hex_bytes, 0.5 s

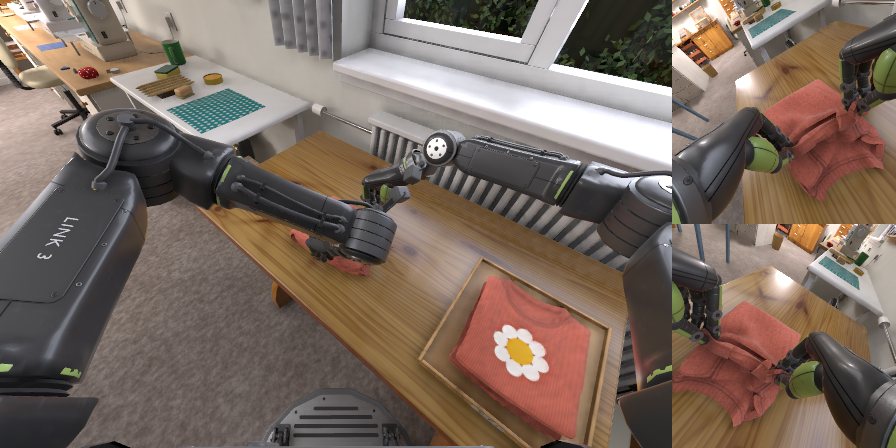R 86 462 441, -13 97 -18, -82 0 57, 0, tips 15 39 124, 22 51 126, 5 49 126, -13 47 122, -28 49 110. L 6 462 333, 15 97 17, 73 1 -69, 0, tips 16 -39 125, 21 -54 127, 5 -50 126, -13 -47 122, -28 -49 109. Base. Head 0 49. Camera 515, 0 75 66, 100 0 0

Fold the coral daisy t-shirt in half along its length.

8057D67FD800800800FFF7D16B28D382293389A7EC90D8587F389980C7D889A81A80782B7F5800800800FFF7F190B8598127018547F071D82F7F376980D7D876381A800800800800800
